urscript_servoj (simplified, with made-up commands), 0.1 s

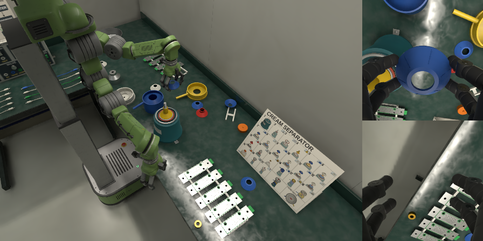R joints 88 -8 68 46 130 135 11, 97 -642 987, 0 0 -100, 86 51 0, 79, tips 19 -47 147, 18 48 147, -18 48 147, -18 -48 147. L joints -49 39 23 45 128 138 5, 454 -241 1038, -1 0 -100, 99 14 -1, 63, tips 18 40 146, 18 -39 144, -18 -38 144, -18 39 145. Torso joints 823. Base. Camera -53 -1101 1919, 35 54 -77, 83 -56 -2
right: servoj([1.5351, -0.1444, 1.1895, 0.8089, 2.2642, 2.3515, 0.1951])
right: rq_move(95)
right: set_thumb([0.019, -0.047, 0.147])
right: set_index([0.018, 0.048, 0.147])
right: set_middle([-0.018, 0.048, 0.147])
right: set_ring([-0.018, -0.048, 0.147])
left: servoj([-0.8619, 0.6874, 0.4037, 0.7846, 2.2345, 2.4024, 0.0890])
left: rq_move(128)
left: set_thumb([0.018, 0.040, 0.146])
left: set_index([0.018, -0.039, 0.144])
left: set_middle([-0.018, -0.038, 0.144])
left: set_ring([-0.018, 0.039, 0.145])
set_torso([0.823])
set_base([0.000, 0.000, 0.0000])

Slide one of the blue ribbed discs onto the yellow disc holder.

right: rq_move(96)
left: servoj([-0.9043, 0.7091, 0.4064, 0.7675, 2.2220, 2.4188, 0.0931])
left: rq_move(158)
left: set_thumb([0.018, 0.039, 0.145])
left: set_index([0.018, -0.035, 0.144])
left: set_middle([-0.018, -0.035, 0.144])
left: set_ring([-0.018, 0.036, 0.145])
